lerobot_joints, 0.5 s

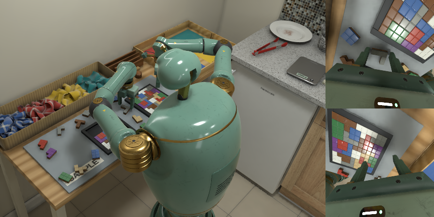R joints 110 62 -98 107 -121 105 -26, 499 -320 93, 0 0 -100, 61 -79 0, 72. L joints 91 -12 -84 58 112 -111 34, 522 -113 36, 0 0 -100, -95 -31 0, 56. Torso joints 226. Base. Camera -439 812 1215, 46 -59 -67, -73 -67 9
{"right_j1.pos": 109.5, "right_j2.pos": 61.5, "right_j3.pos": -98.4, "right_j4.pos": 106.8, "right_j5.pos": -120.9, "right_j6.pos": 104.7, "right_j7.pos": -25.7, "right_grip.pos": 65, "left_j1.pos": 91.5, "left_j2.pos": -12.2, "left_j3.pos": -83.9, "left_j4.pos": 58.2, "left_j5.pos": 112.1, "left_j6.pos": -111.1, "left_j7.pos": 33.7, "left_grip.pos": 51, "t1.pos": 225.5, "forward.pos": 0.0, "left.pos": 0.0, "turn_left.pos": 0.0}

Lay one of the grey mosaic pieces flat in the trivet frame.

{"right_j1.pos": 109.5, "right_j2.pos": 61.5, "right_j3.pos": -98.4, "right_j4.pos": 106.8, "right_j5.pos": -120.9, "right_j6.pos": 104.7, "right_j7.pos": -25.7, "right_grip.pos": 65, "left_j1.pos": 91.0, "left_j2.pos": -12.3, "left_j3.pos": -84.0, "left_j4.pos": 57.7, "left_j5.pos": 111.4, "left_j6.pos": -110.6, "left_j7.pos": 33.2, "left_grip.pos": 51, "t1.pos": 225.5, "forward.pos": 0.2, "left.pos": 0.2, "turn_left.pos": 0.0}
